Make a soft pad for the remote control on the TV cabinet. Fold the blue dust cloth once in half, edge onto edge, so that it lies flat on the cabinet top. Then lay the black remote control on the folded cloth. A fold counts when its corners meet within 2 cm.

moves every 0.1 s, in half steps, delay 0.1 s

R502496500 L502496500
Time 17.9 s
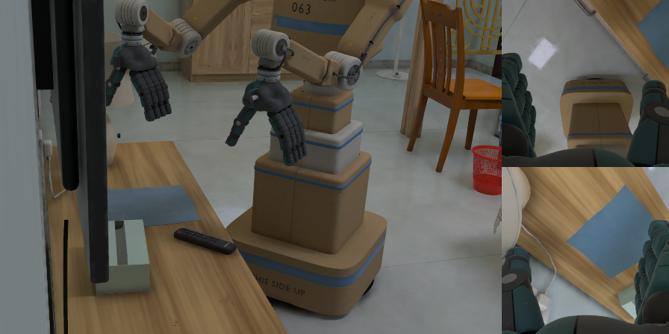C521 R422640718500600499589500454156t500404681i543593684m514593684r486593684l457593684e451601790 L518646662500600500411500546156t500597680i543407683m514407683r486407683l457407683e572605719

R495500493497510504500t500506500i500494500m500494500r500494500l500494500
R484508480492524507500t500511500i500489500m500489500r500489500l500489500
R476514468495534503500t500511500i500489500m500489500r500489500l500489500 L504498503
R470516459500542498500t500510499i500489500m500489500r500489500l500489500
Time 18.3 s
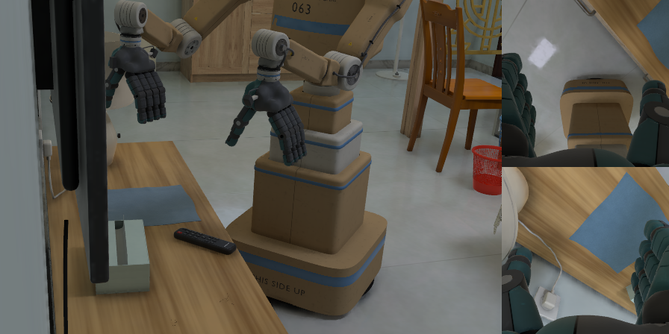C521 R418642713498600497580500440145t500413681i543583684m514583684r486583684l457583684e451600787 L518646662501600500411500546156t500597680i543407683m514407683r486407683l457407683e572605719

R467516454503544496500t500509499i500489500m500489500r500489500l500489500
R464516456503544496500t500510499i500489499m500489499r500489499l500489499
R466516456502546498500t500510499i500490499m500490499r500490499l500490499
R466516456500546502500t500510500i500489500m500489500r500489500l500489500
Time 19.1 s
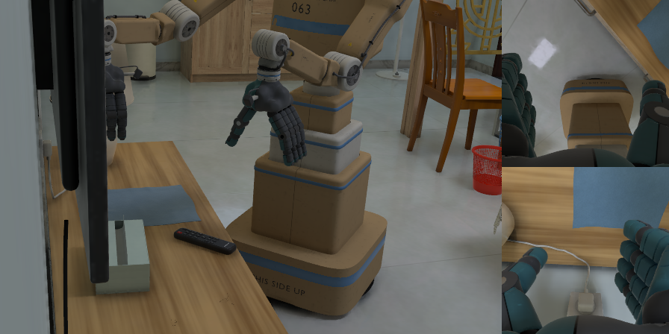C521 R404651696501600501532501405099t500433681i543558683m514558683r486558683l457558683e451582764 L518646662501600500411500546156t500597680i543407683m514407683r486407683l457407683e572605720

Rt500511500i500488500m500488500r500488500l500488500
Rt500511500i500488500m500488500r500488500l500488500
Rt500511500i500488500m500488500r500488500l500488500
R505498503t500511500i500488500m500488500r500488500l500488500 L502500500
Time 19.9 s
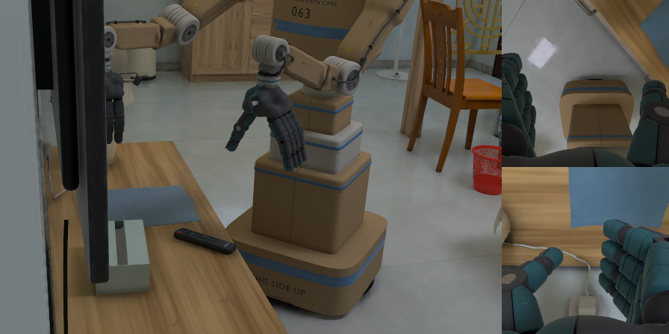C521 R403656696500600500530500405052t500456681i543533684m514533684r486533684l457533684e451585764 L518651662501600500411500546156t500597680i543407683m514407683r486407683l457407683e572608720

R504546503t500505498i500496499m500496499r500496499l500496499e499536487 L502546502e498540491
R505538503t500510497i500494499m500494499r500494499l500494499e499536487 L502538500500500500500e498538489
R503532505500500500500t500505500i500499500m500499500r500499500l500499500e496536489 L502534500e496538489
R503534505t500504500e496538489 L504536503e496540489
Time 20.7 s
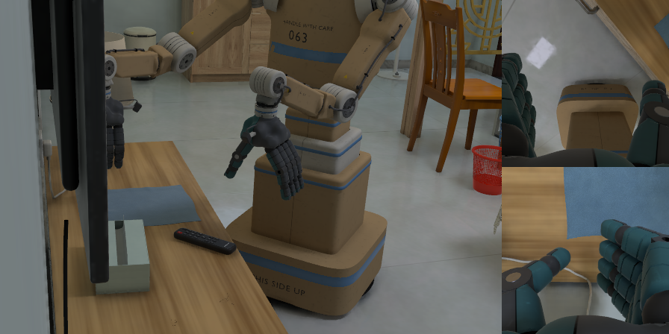C521 R403677696500600501530501405040t500465680i543531683m514531683r486531683l457531683e449610765 L518673663501600502411500546156t500597680i543407683m514407683r486407683l457407683e571631720

R502532502e496540489 L505554507502500498500e498542491
R502530502e496540491 L505552507504500499500e498542489
R502524502e493540492 L505544507504500499500e496540489
R502510500e494528491 L504526503e496530489
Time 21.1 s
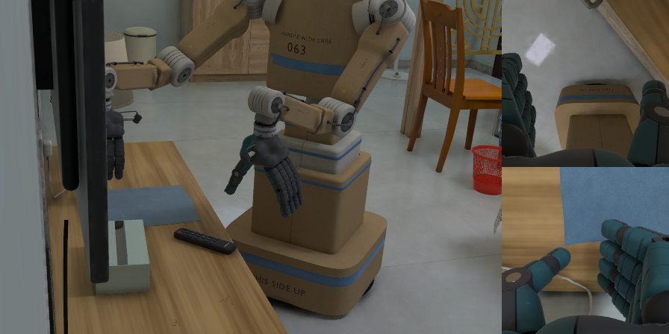C521 R403684696500600500530500405040t500465680i543531683m514531683r486531683l457531683e447621766 L519685664503600505411500546156t500597680i543407683m514407683r486407683l457407683e571642719

R502498500
hold
hold
hold
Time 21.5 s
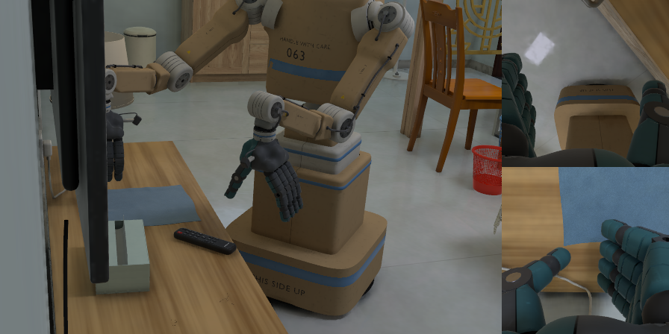C521 R403684696500600500530500405040t500465680i543531683m514531683r486531683l457531683e446623766 L519685664502600505411500546156t500597680i543407683m514407683r486407683l457407683e571644719

hold
R507514506498488502500
R510534510496476501500
R510544510498480502500
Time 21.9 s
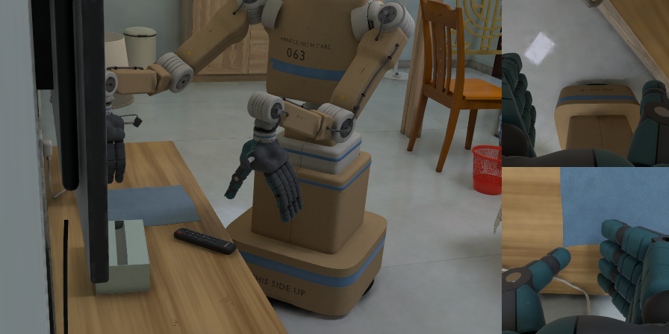C521 R404687696500600500536500407040t500465680i543531683m514531683r486531683l457531683e447624766 L519686664502600505411500546156t500597680i543407683m514407683r486407683l457407683e571644719

R507538506498488502500
R505530505
R503522505
hold
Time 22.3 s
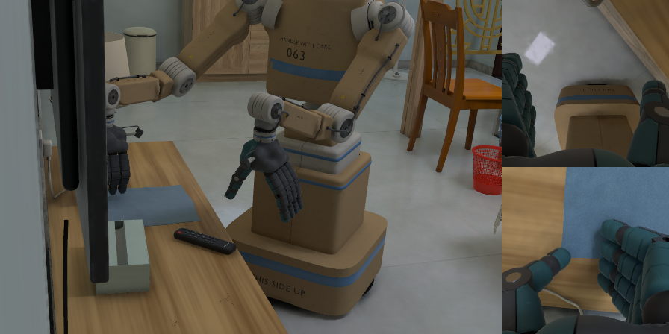C521 R405696697500600498543499410040t500465680i543531683m514531683r486531683l457531683e449628768 L519686664502600505411500545156t500597680i543407683m514407683r486407683l457407683e571644719

R504500501
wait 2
R502494502
hold
R504494503
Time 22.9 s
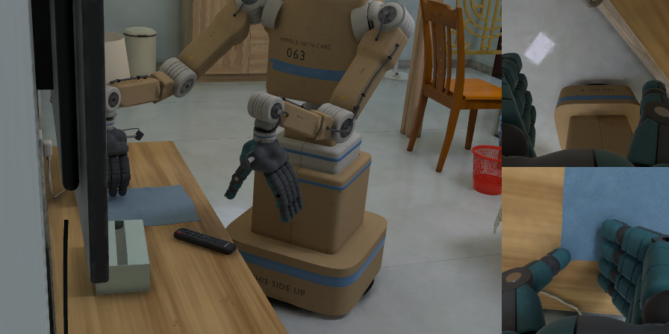C521 R405697697499600498543499410040t500465680i543531683m514531683r486531683l457531683e449628768 L519686664502600505411500546156t500597680i543407683m514407683r486407683l457407683e571644719

R504490503
hold
hold
hold
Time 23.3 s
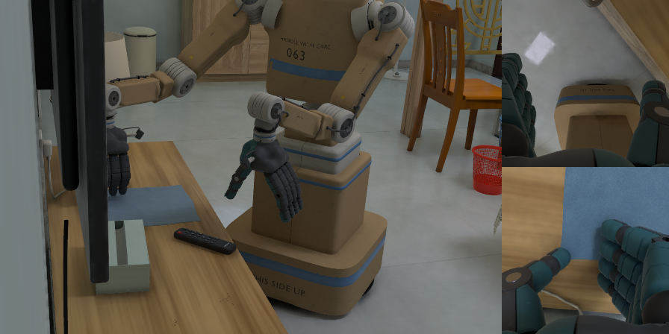C521 R405696697499600498543499410040t500465680i543531683m514531683r486531683l457531683e449628769 L519686664502600505411500546156t500597680i543407683m514407683r486407683l457407683e571644719

R504498503
R504500503
R502502502
R502502502
R502502500
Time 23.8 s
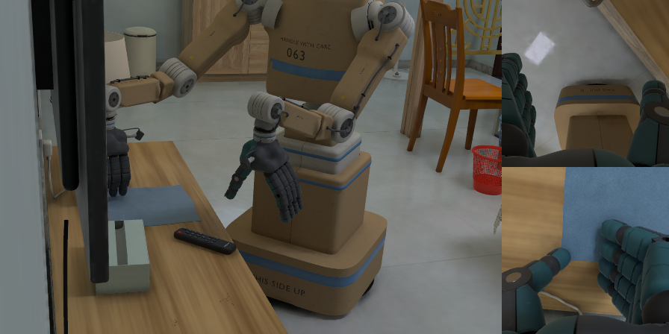C521 R405697697500600498543499410040t500465680i543531683m514531683r486531683l457531683e449628769 L519686664502600505411500546156t500597680i543407683m514407683r486407683l457407683e571644719

R504502501
R504502501
R502502502
R502502502t500500501
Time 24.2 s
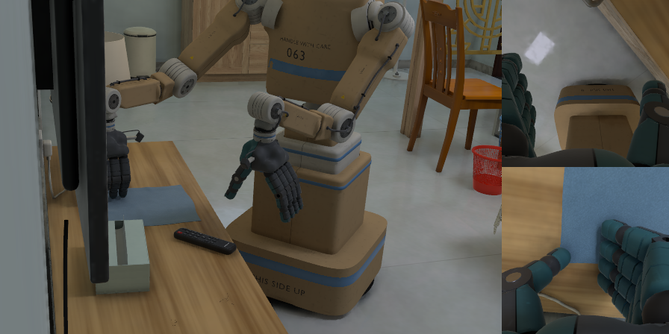C521 R405699697499600498543499410040t500465680i543531683m514531683r486531683l457531683e450628768 L519686664502600505411500546156t500597680i543407683m514407683r486407683l457407683e571644719

hold
R504504503t500503500i500499500m500499500r500499500l500499500
hold
R504502503t500502500
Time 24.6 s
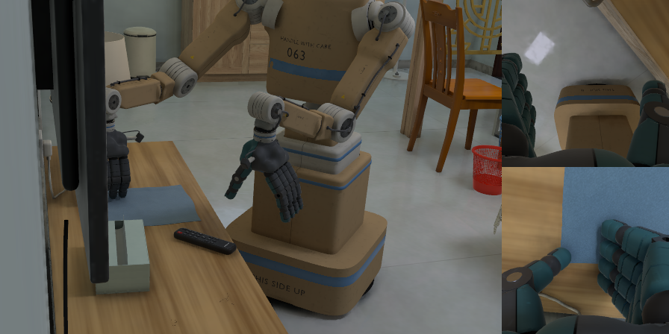C521 R405699697499600499543500410038t500466680i543531683m514531683r486531683l457531683e450628768 L519686664502600505411500546156t500597680i543407683m514407683r486407683l457407683e571643719

Ri500499500m500499500r500499500l500499500
hold
Rt500500501
hold
Rt500504500i500498500m500498500r500498500l500498500
Rt500511497i500495499m500495499r500495499l500495499
Rt500517494i500492498m500492498r500492498l500492498
Rt500518494i500492498m500492498r500492498l500492498
Ri500493499m500493499r500493499l500493499
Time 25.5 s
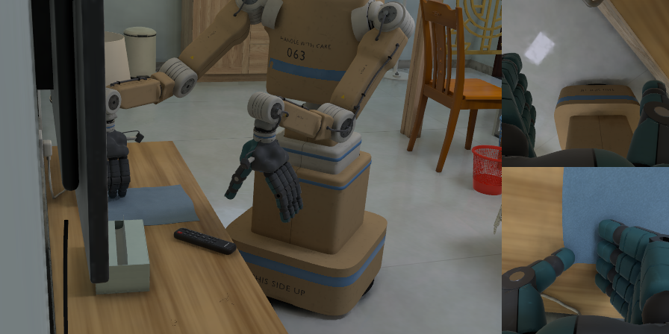C521 R405699697499600499543499410026t500474678i543526682m514526682r486526682l457526682e450628768 L519686664502600505411500546156t500597680i543407683m514407683r486407683l457407683e571644719

Rt500509498i500495500m500495500r500495500l500495500
R501500504t500506499i500495500m500495500r500495500l500495500
Rt500506500i500495500m500495500r500495500l500495500
R501502504t500505499i500495499m500495499r500495499l500495499
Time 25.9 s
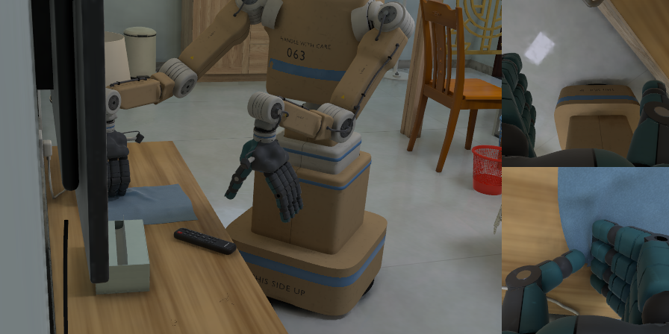C521 R405699697500600498543498410006t500486674i543518681m514518681r486518681l457518681e450628768 L519686664502600505411500545156t500597680i543407683m514407683r486407683l457407683e571644719

Rt500505499i500496499m500496499r500496499l500496499
Rt500505500i500496500m500496500r500496500l500496500
Rt500504500
R503502505t500503500i500497500m500497500r500497500l500497500
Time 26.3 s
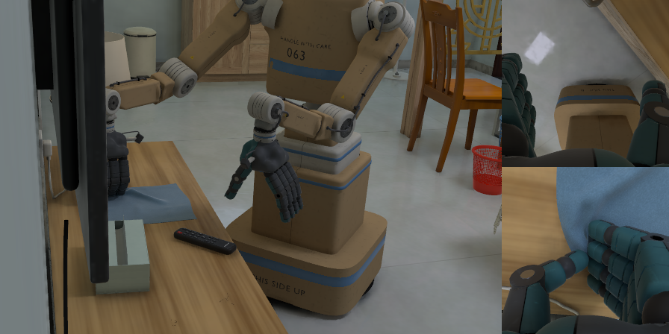C521 R405699697500600498543498410000t500491674i543514681m514514681r486514681l457514681e450628768 L519686664502600505411500546156t500597680i543407683m514407683r486407683l457407683e571644719

Rt500504500i500496500m500496500r500496500l500496500
Rt500504499
Rt500504499i500496500m500496500r500496500l500496500
Rt500505498i500496499m500496499r500496499l500496499
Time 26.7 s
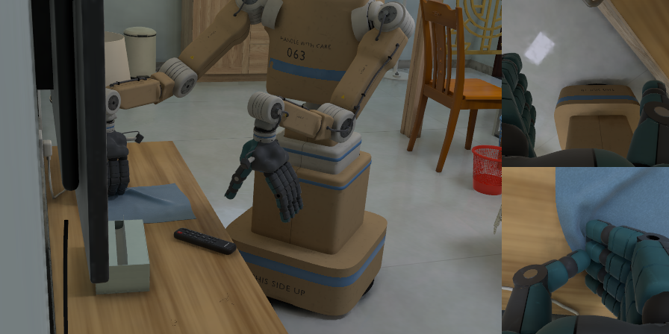C521 R405699697500600498543498410000t500493674i543511681m514511681r486511681l457511681e450628768 L519686664502600505411500546156t500597680i543407683m514407683r486407683l457407683e571644719

Rt500506498i500496499m500496499r500496499
Rl500496499
Rm500496499r500496499
Ri500496499
Rl500496499
Rt500507498m500496499r500496499
Ri500496499l500496499
Rt500507497
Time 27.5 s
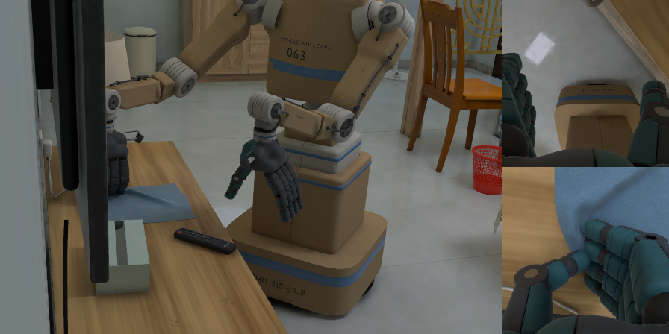C521 R405699697500600498543498410000t500493675i543509682m514509682r486509682l457509682e450628768 L519686664502600505411500546156t500597680i543407683m514407683r486407683l457407683e571644719

Rt500508497i500495499m500495499r500495499l500495499
hold
Ri500495498m500495498r500495498l500495498
Ri500494498m500494498r500494498l500494498
R502490502t500509496
R504480503
R504468499
R506462493
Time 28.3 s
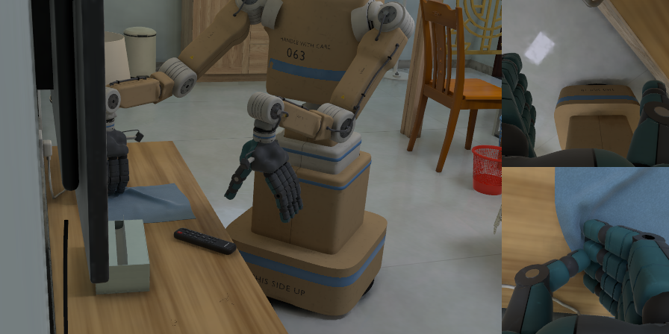C521 R405697697500600498543499410000t500493676i543508682m514508682r486508682l457508682e449628768 L519686664503600505411500546156t500597680i543407683m514407683r486407683l457407683e571644719

R505460485
R506464481
R502504509
hold
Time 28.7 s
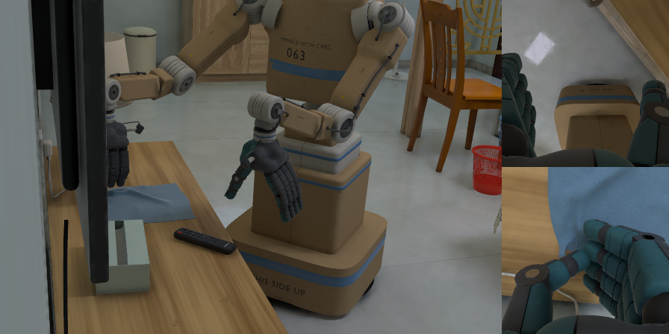C521 R406690693499600498543498410000t500493676i543508682m514508682r486508682l457508682e449626767 L519686664502600505411500546156t500597680i543407683m514407683r486407683l457407683e571644719

hold
hold
hold
R503494505t500508496i500496498l500496498
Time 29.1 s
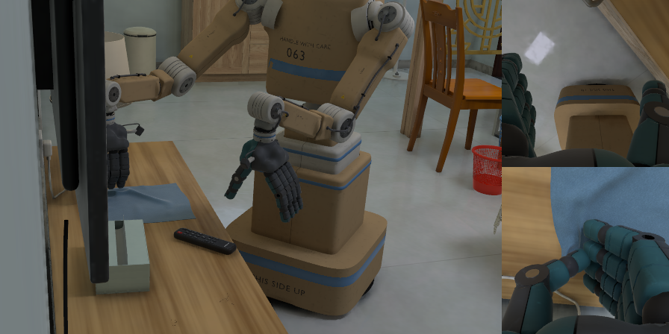C521 R405693696499600498543499410000t500493676i543508682m514508682r486508682l457508682e449627767 L519686664502600505411500546156t500597680i543407683m514407683r486407683l457407683e571644719

R502490509502500502500t500499500i500502500m500502500r500502500l500502500
R501488513t500486503i500512501m500507500r500507500l500512501
R504488511t500482504i500514501m500515501r500515501l500514501
R502492511t500482504i500515501l500515501
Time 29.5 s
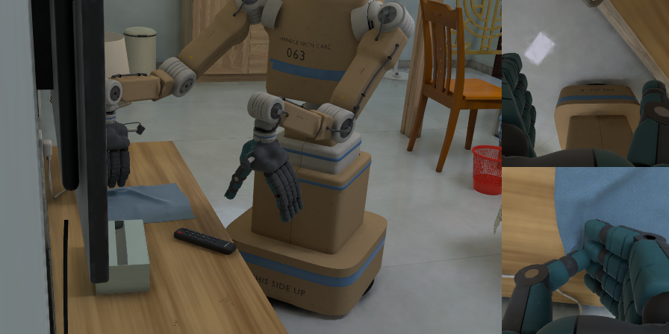C521 R406692697498600499543500410000t500489677i543513683m514513683r486513683l457513683e449628769 L519686664502600505411500546156t500597680i543407683m514407683r486407683l457407683e571644719

R502494511t500486503i500510501m500510501r500510501l500510501
hold
R502496502
hold
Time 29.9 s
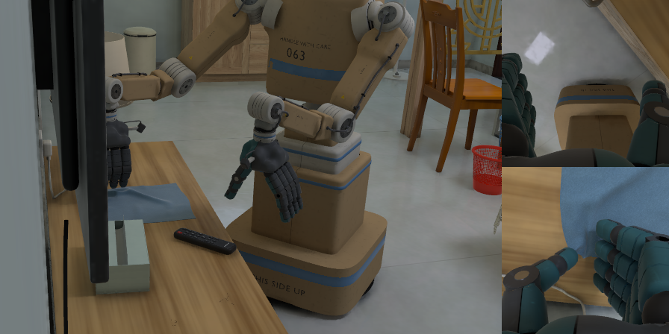C521 R406691699498600499543500410024t500475680i543525684m514525684r486525684l457525684e448629771 L519686664502600505411500546156t500597680i543407683m514407683r486407683l457407683e571644719

hold
hold
hold
R504496501
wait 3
R502510500
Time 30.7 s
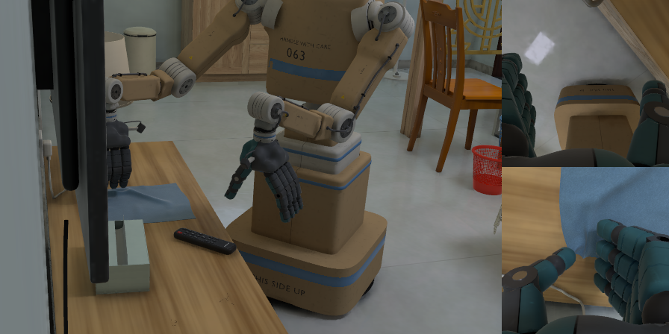C521 R406691698499600499543500410027t500472680i543525684m514525684r486525684l457525684e449629770 L519686664502600505411500546156t500597680i543407683m514407683r486407683l457407683e571644719

R502526498
R504528499
R504518499500500500500
R504508501
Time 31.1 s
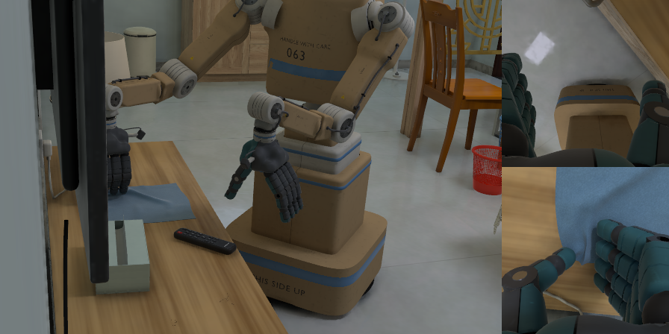C521 R406698698499600499543500410027t500472680i543525684m514525684r486525684l457525684e450629769 L519686664502600505411500546156t500597680i543407683m514407683r486407683l457407683e571644719

hold
hold
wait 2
R502500502
R502502502
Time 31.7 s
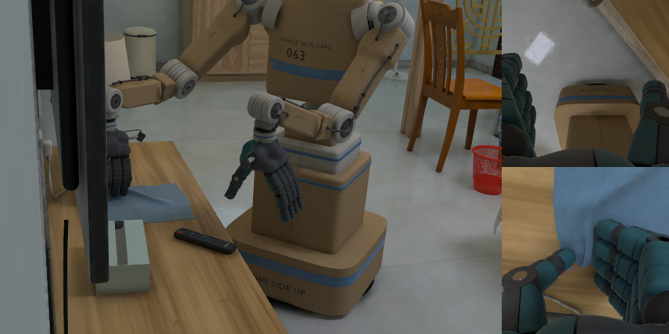C521 R406698698499600499543500410027t500472680i543525684m514525684r486525684l457525684e450629769 L519686664502600505411500546156t500597680i543407683m514407683r486407683l457407683e571644719

R504502501
R504504501t500499500
hold
Rt500499500
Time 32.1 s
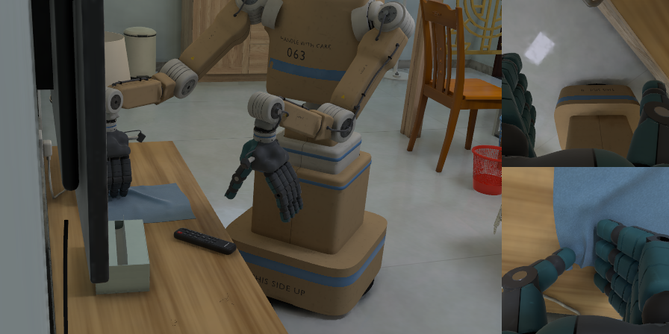C521 R406698698499600499543500410027t500472680i543525684m514525684r486525684l457525684e450629768 L519686664502600505411500546156t500597680i543407683m514407683r486407683l457407683e571644719

R504502503 L502496500
Rt500499500
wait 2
Rt500504500i500495500m500495500r500495500l500495500
hold
Ri500495500m500495500r500495500l500495500
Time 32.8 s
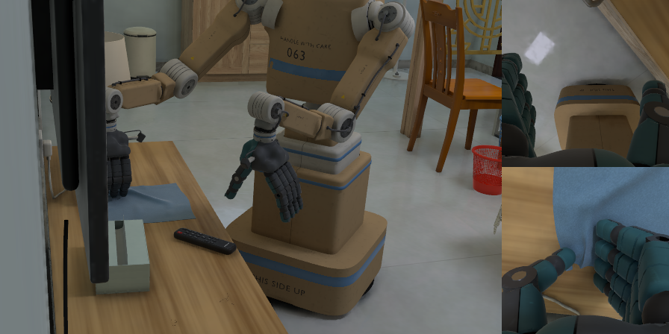C521 R406699698499600499543500410024t500473680i543523684m514523684r486523684l457523684e450629769 L519686664502600505411500546156t500597680i543407683m514407683r486407683l457407683e571644719

Rt500504500i500495500m500495500r500495500l500495500
Rt500504500i500495500m500495500r500495500l500495500
Rt500504500i500495500m500495500r500495500l500495500
Rt500504500i500495500m500495500r500495500l500495500
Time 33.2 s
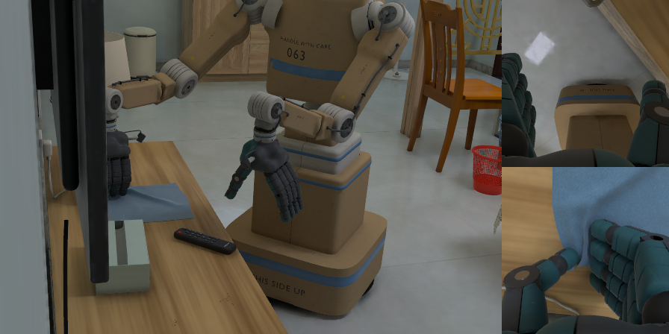C521 R406699698499600499543500410015t500477680i543517684m514517684r486517684l457517684e450629769 L519686664502600505411500545156t500597680i543407683m514407683r486407683l457407683e571644719

Rt500504500i500495500m500495500r500495500l500495500
Ri500495500m500495500r500495500l500495500
R502502502t500504501i500495500m500495500r500495500l500495500
Ri500495500m500495500r500495500l500495500
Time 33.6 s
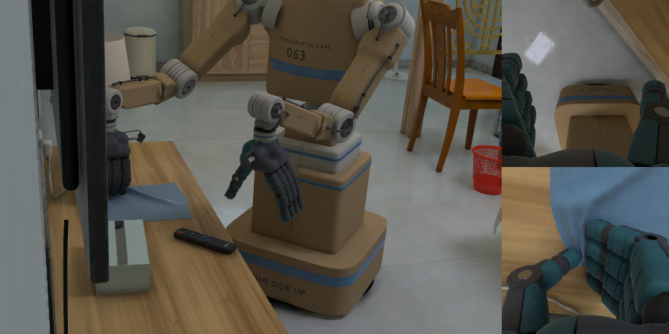C521 R406699698499600499543500410005t500480680i543511683m514511683r486511683l457511683e450629769 L519686664502600505411500545156t500597680i543407683m514407683r486407683l457407683e571644719

Rt500504500i500495500m500495500r500495500l500495500
Rt500505500i500495500m500495500r500495500l500495500
Rt500505500i500495500m500495500r500495500l500495500
hold
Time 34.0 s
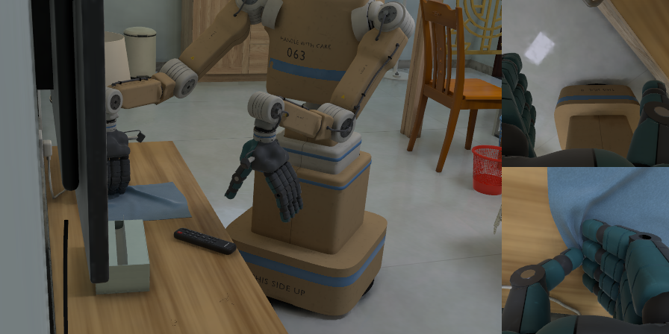C521 R406698698499600499543500410000t500484680i543505684m514505684r486505684l457505684e450629768 L519686664502600505411500546156t500597680i543407683m514407683r486407683l457407683e571644719

Rt500503499i500498499m500498499r500498499l500498499
Rt500511496i500495498m500495498r500495498l500495498
R504502503t500518492i500492496m500492496r500492496l500492496
Rt500520491i500491496m500491496r500491496l500491496
hold
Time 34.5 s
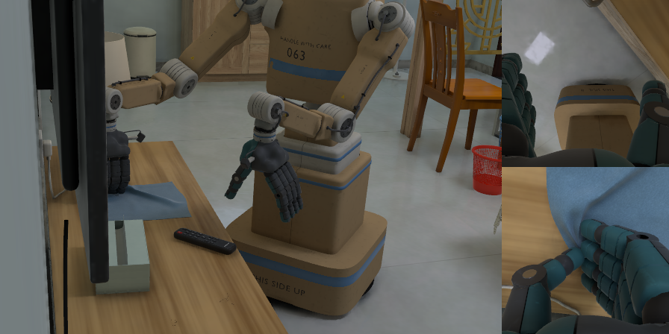C521 R406698698499600499543500410000t500485680i543504684m514504684r486504684l457504683e450629768 L519686664502600505411500546156t500597680i543407683m514407683r486407683l457407683e571644719

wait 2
R504482501
R504470501
R503462495
R505460487
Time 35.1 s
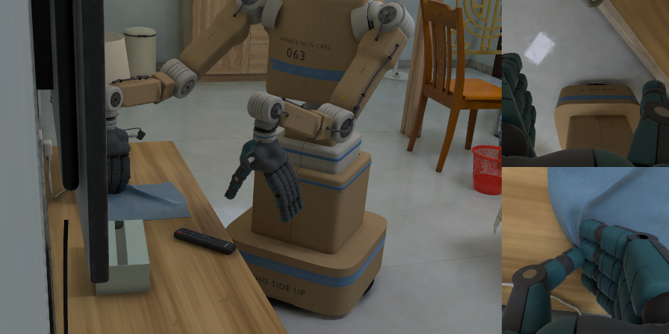C521 R406696698499600499543500410000t500485680i543504684m514504684r486504684l457504683e450629769 L519686664502600505411500546156t500597680i543407683m514407683r486407683l457407683e571644719

R506460483
R504468482
R504482491
hold
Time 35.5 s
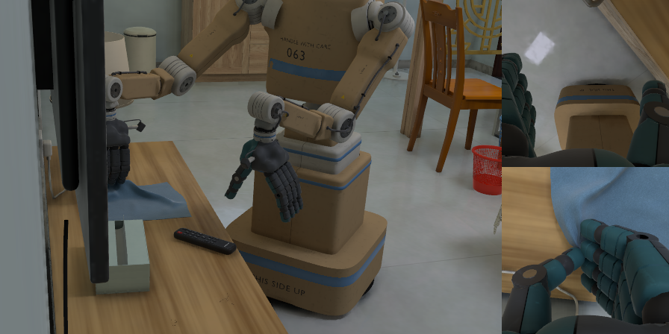C521 R406689694499600499543500410000t500485680i543504684m514504683r486504684l457504683e449626766 L519686664502600505411500546156t500597680i543407683m514407683r486407683l457407683e571644719

hold
hold
R505482485496506501500
R507470467493512503500
R510468453493516503500
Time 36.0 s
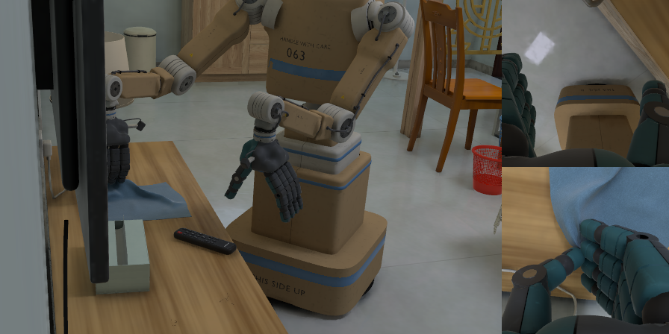C521 R407687692499600498542499409000t500485680i543504684m514504683r486504684l457504683e449625765 L519686664502600505411500546156t500597680i543407683m514407683r486407683l457407683e571644719

R513480446491518504500
R512500443491520504500
R513520448491518504500
R511532457493510505500
